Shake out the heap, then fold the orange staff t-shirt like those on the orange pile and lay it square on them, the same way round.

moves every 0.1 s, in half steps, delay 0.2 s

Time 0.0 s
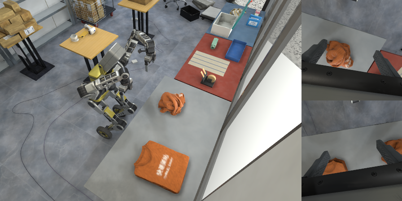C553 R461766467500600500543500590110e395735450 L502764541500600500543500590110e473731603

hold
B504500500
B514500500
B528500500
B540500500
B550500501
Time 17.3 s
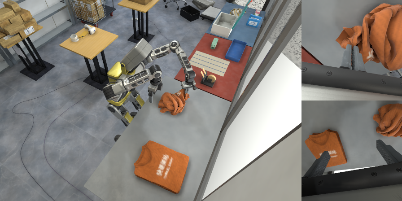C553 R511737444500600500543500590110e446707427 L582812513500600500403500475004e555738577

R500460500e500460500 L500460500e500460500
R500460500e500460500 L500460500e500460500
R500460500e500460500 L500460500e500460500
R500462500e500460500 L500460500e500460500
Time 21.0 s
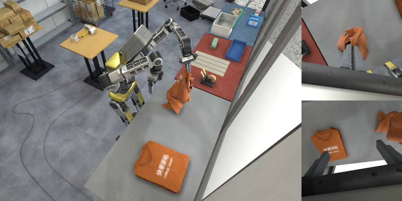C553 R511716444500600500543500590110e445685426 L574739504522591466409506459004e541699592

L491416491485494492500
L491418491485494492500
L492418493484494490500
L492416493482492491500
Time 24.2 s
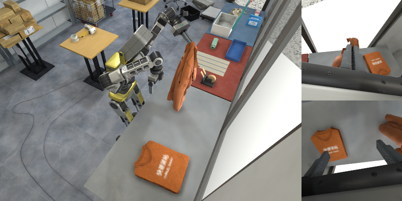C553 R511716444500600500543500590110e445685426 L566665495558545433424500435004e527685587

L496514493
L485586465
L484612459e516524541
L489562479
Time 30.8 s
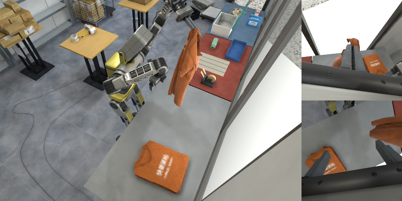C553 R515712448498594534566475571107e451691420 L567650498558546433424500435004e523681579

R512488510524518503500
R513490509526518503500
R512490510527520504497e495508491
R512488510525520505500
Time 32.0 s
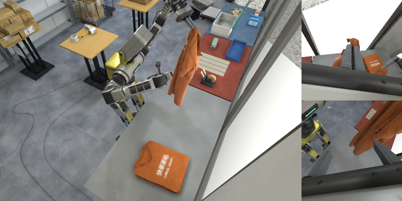C553 R524704455517559579590458512098e448700411 L566650498558546433424500435004e524681579

R514488506525520505497
R514488506525518505500
R514486506525520505500
R514486506525520505500e478512491
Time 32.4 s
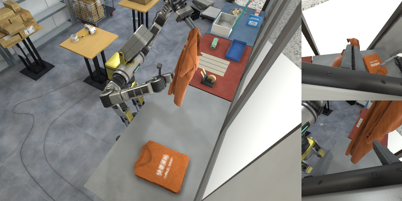C553 R527701456527544585592462491095e445704408 L566650498558546433424500435004e524681579

R513486504526520503500e478510493
R515486503526520503500
R515486503525520505497
R515488503525520505500
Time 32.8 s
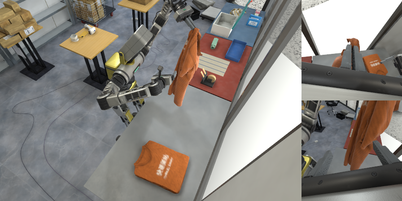C553 R530698457539528588590469469095e441707406 L567650498558546433424500435004e523681579

R513488504525520505495
R515486503525520505500
R515486503525520505500e487522488
R514488502524520503500
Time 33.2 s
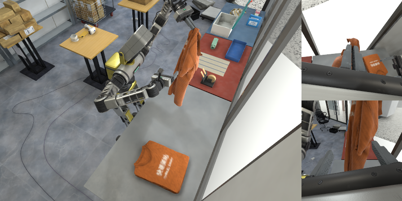C553 R534695458552513584585481451090e437710404 L566650498558546433424500435004e523681579

R513488500524518503500
R512488501522516504500
R510492502520514503500
R507494501514512502500
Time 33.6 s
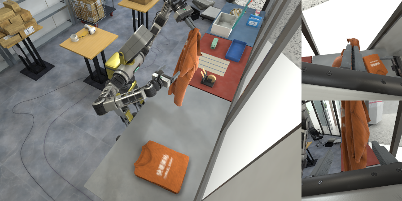C553 R537692458563500577577494437090e434714403 L566650498558546433424500435004e523681579

R505496502510508502500
R503496501
hold
hold
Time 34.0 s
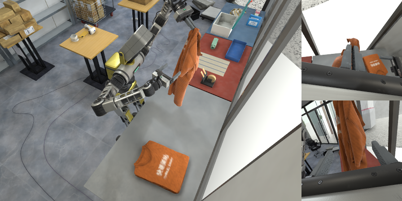C553 R538691459568495573573500432090e433714402 L566650498558546433424500435004e523681579

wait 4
R498500501
hold
hold
R500500500
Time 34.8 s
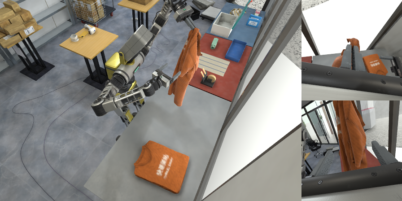C553 R538691459568495573573500432090e433714402 L566650498558546433424500435004e523681579

R501500502500502500495
R504494507500504500500
R506488512500506500493
R509482522498510501500
R513476529499512503492
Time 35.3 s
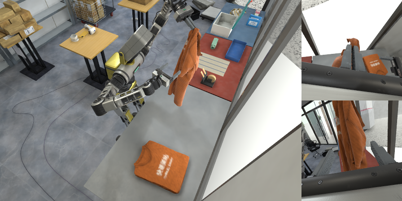C553 R539690460570495571572500430079e433713403 L566650498558546433424500435004e523681579

R515472535499514503500
R517470538496516502492
R518468540496518502500
R517468538499518503495
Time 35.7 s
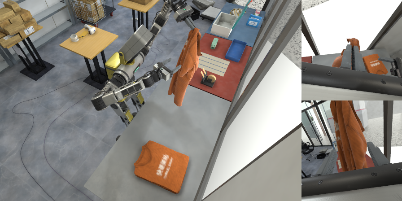C553 R542684468577498564564500423063e434704408 L567650498558546433424500435004e523681579

R515472533499516503500
R514476527498512501497
R510482520500510500500
R505488515500508500500
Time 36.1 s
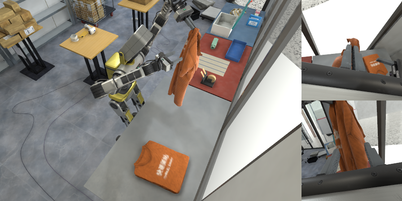C553 R546678475584500554554500416055e434692418 L566650498558546433424500435004e523681579

R502494508
hold
hold
hold
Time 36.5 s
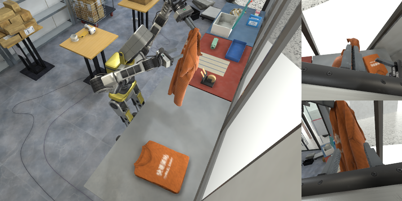C553 R547676477586500551551500414055e433688422 L566650498558546433424500435004e523681579

hold
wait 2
R506500504
R515500508
R524500512
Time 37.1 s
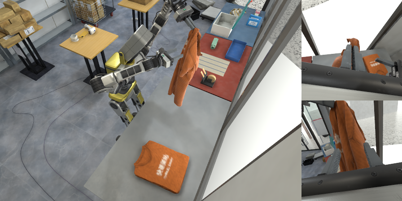C553 R547676477586500551551500414055e434688422 L566650498558546433424500435004e523681579

R530498514
R533500517
R537498519500500500500
R539498519
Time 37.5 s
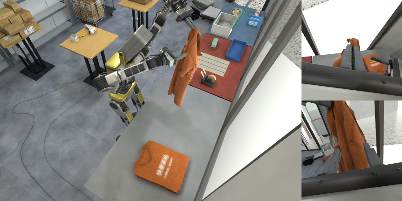C553 R553676481586500551551500414055e441687424 L566650498558546433424500435004e523681579

R539500519
R539500519
R539498519
R533498517
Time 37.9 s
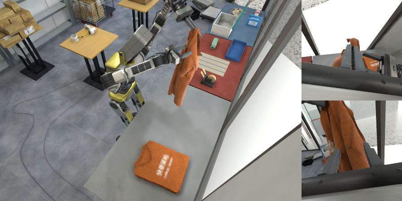C553 R562676485586500551551500414055e450685427 L566650498558546433424500435004e523681579

R527500513
R521498510
R514500506
R506500504
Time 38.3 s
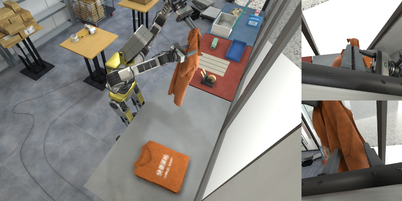C553 R569676488586500551551500414055e456685430 L566650498558546433424500435004e523681579

hold
R500500500
R500500500500500500490
R500500500500500500490
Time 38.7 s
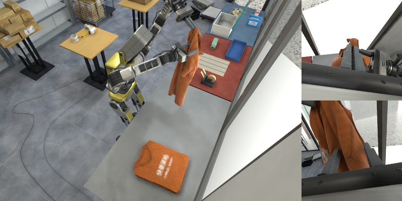C553 R569676488586500551551500414055e457685430 L566650498558546433424500435004e523681579

R500500500500500500494
hold
hold
hold
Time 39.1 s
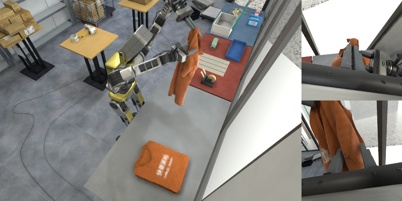C553 R570676488586500551551500414039e457685430 L566650498558546433424500435004e523681579

hold
hold
hold
hold
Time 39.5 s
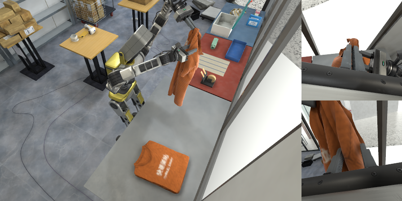C553 R570676488586500551551500414039e457685430 L567650498558546433424500435004e523681579

hold
hold
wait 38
R500500500500500500490
R500500500500500500490
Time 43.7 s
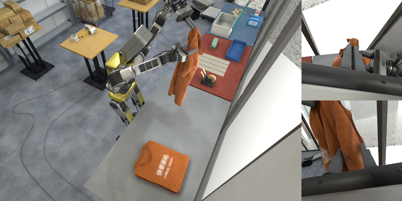C553 R570676488586500551551500414039e457685430 L567650498558546433424500435004e523681579

R500500500500500500494
hold
hold
R500500500500500500497
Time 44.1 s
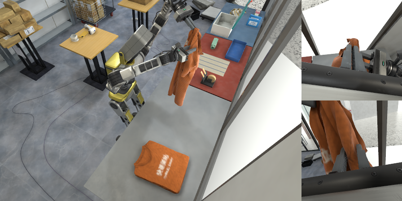C553 R570676488586500551551500414022e457685430 L567650498558546433424500435004e523681579

hold
hold
R500500500500500500490
R500500500500500500490
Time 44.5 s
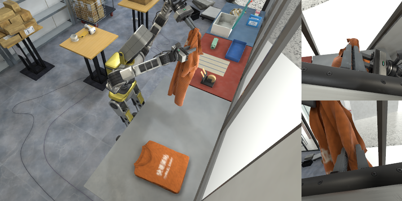C553 R570676488586500551551500414019e457685430 L567650498558546433424500435004e523681579

R500500500500500500495
R500500500500500500495
hold
hold
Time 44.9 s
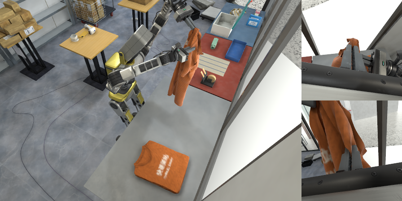C553 R570676488586500551551500414003e457685430 L567650498558546433424500435004e523681579

hold
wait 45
L500512500500500500507
L500522500500500500540
L501524502
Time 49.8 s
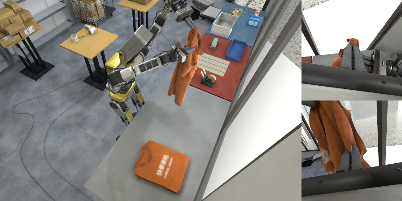C553 R570676488586500551551500414003e457685430 L566650498558546433424500435004e524681580

L500520500500500500525
L497512504
L497506508500500500511
L495502516
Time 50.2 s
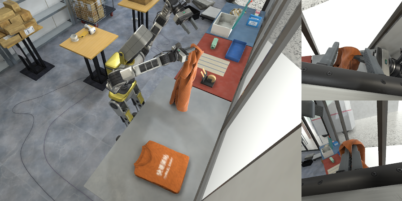C553 R570676488586500551551500414003e457685430 L566655498558545433424500435066e525683584

R497498499 L493500522
R496494493 L496500527
R495488485 L501500538
R492482475 L503504555
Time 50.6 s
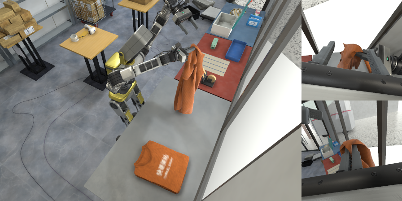C553 R569675488586500551551500414003e457685430 L565656502558545433424500435077e525684588

R488476468 L504506570e510524546
R489472470 L503510577e514532549
R493474477500504500500 L506514578e517536547
R498476483500510500500 L505516567e514532540
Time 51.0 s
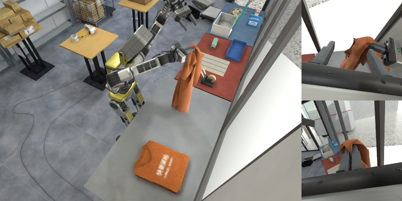C553 R567671482586500551551500414003e454685429 L566656515558545433424500435077e527689598

R497476490500514500500 L503518550
R498476492500516500500 L498524532497506499500
R499476489502518499500 L497532520497514499500
R500478491500518500500 L499542516496516497500
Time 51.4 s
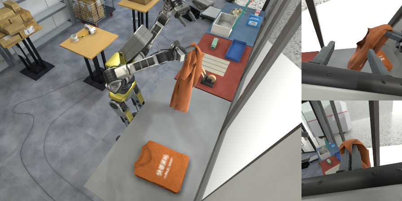C553 R567666479590500545545500410003e449680435 L567660528558545432424500435077e530697607

R500480491500518500500 L498552514495516498500
R499482494500516500500e489486530 L496556511495514498500
R499484494500514500500e496494511 L497554508496514497500
R498482492500512500500e499498503 L498556505496514497500
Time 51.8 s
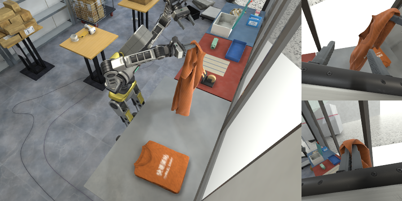C553 R566661477595500532532500405003e445676444 L567671532550541424417499444077e533708616

R499482494500512500500e502500499 L499566507495512498500
R499480494502516499500e504502498 L497574508495514498500
R500480491502518499500e504498504 L497582508496516497500
R499478489502518499500e503496510 L496588506496516497500
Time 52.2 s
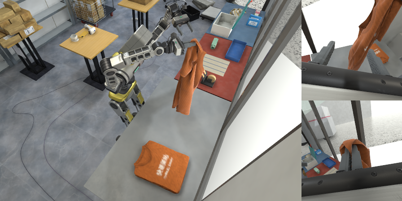C553 R566658475597501523523499403003e446676444 L566684533543537418412499453077e532721625

R500478491500518500500e503494514 L496590506495516498500
R498478492499518498500e504494516 L496588504495516498500
R499480494499516498500e505496518 L495586503495516498500
R499482494500516500500e505496520 L494584501496516497500
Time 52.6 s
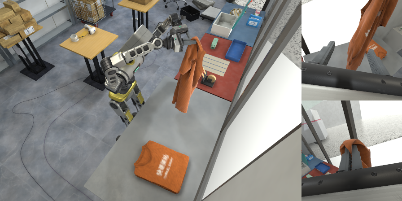C553 R566653473600500509509500400003e447675446 L565704534534533412407500464077e526736633

R499482494500518500500e505494520 L496578500497512499500
R499482494500518500500e507494519 L497574499
R498484492502518499500e507496519 L497574499500502500500
R499486494500518500500e508496521 L496574497
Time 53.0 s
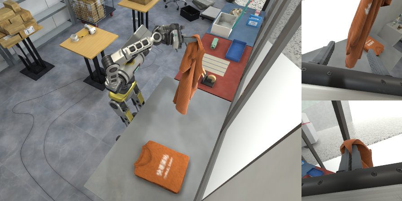C553 R566649472600500496496500400003e448674450 L564722535525530408404500474077e518745638

R499484494499516498500e509496522 L496574496
R498486496499516498500e509496522 L495574494
R497486495500518500500e512498523 L494574492
R500486496500518500500e514498522 L493574490
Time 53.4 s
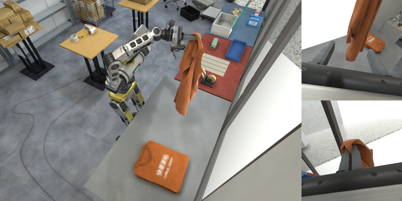C553 R566646471599500483483500401003e450673454 L563739534525530408403500474077e512750640

R500488496500518500500e515498521 L492574488
R499490494500516500500e514500520 L492574488
R498492496500514500500e513502516 L491574487
R496492497499512498500e512502514 L491574482
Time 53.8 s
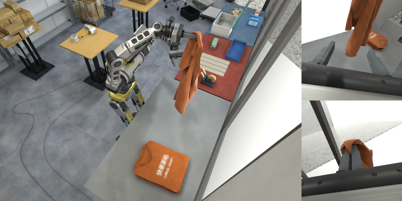C553 R565643470595500470470500405003e453673459 L562755531525530408403500474077e509751641

R499494498499510498500e511500508 L491574482
R499496498500508500500 L491572482
L491564482
R500500500 L492554484
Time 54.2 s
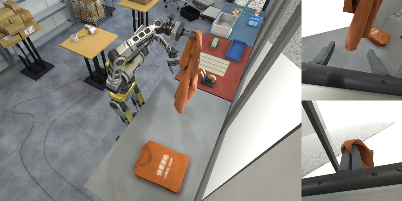C553 R565642469593500462462500407003e456673461 L560772527525530408403500474077e511750641

L494540488
L496528493
L499516498
L500506500
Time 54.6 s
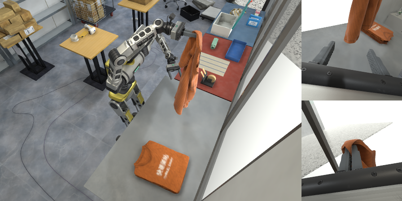C553 R565642469592500461461500408003e456673461 L558783524525530408403500474077e516749639

hold
hold
hold
hold
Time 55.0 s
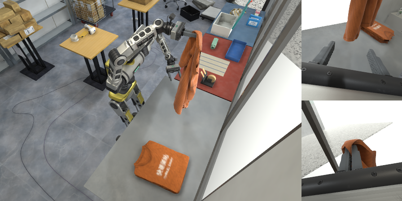C553 R565642469592500461461500408003e456673461 L558784524525530408403500474077e517749639

hold
hold
hold
hold
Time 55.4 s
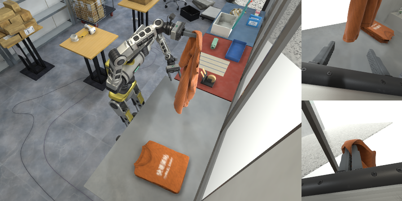C553 R565642469592500461461500408003e456673461 L558784524525530408403500474077e517749639

hold
hold
hold
hold
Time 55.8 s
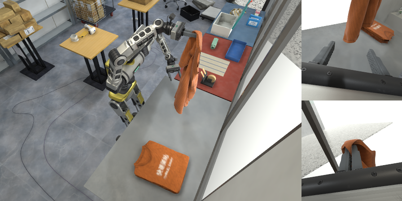C553 R565642469592500461461500408003e456673461 L558784524525530408403500474077e517749639

hold
hold
hold
hold
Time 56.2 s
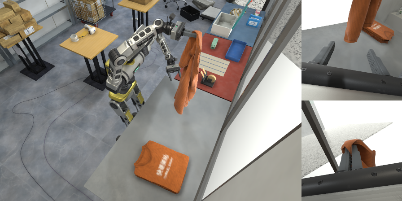C553 R565642469592500461461500408003e456673461 L558784524525530408403500474077e517749639

hold
hold
hold
hold
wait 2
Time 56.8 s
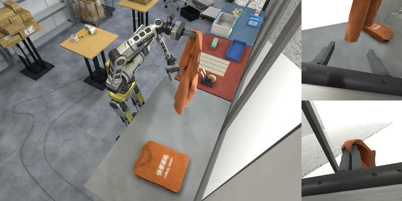C553 R565642469592500461461500408003e456673461 L558784524525530408403500474077e517749639

hold
hold
hold
hold
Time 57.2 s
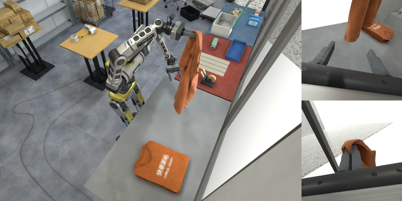C553 R565642469592500461461500408003e456673461 L558784524525530408403500474077e517749639

hold
hold
hold
hold
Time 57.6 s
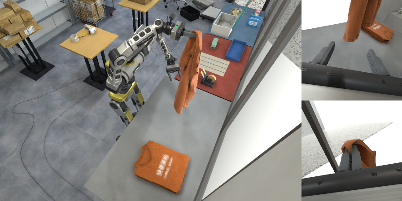C553 R565642469592500461461500408003e456673461 L558784524525530408403500474077e517749639

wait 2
R498502496500504500500e505502497
R499504494500508500500e509504500
R499508489500514500500e513504503
R497510490500518500500e515504503
R496514488499520498500e519504506
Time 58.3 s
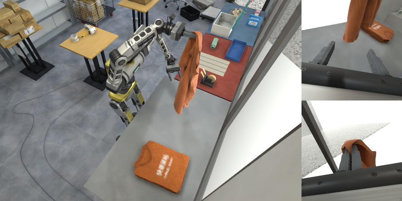C553 R565643467590500456456500410003e458674461 L558784524525530408403500474077e517749639

R496516484499522498500e520506508
R496516484500524500500e523506511
R495514485500524500500e528506511
R495514487500524500500e527508509
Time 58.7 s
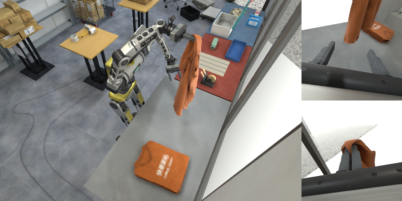C553 R564646464581500442442500419003e462675463 L558784524525530408403500474077e516749639

R495514485500524500500e530510510
R495516485500524500500e528510511
R495516485500524500500e524510517
R495514487499524498500
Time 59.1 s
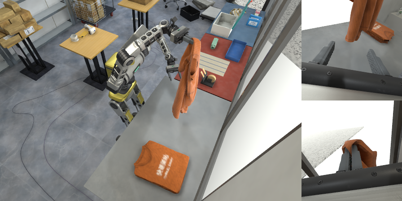C553 R563650461569500428428500431003e468677465 L558784524525530408403500474077e517749639

R495514487499524498500
R494516488500524500500e526512516
R493516486500524500500e530516511
R493516486500524500500e530518514
